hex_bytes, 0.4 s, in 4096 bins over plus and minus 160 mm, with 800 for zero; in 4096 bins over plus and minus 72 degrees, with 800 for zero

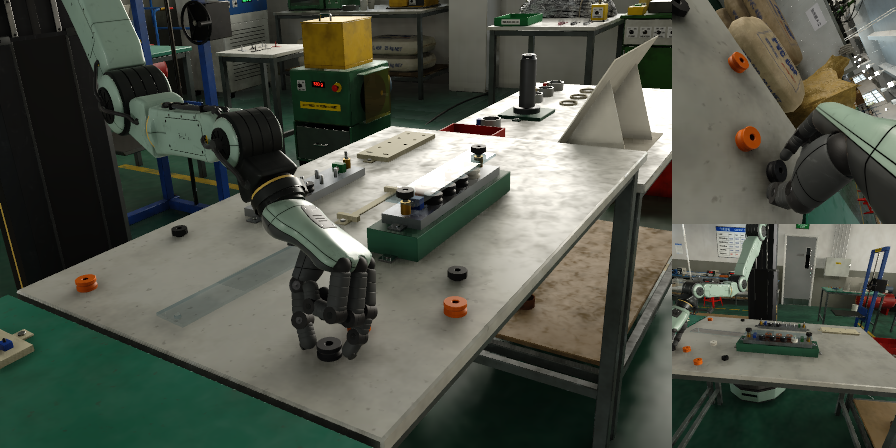R -34 414 679, -12 94 -32, 85 -7 -52, 21, tips 18 28 149, 20 84 151, 8 52 89, -14 48 80. Base. Camera 435, -2 37 93, 100 6 0

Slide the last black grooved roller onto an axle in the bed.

800800800800800800FFF8018398028067938027F480080C800800800800800800
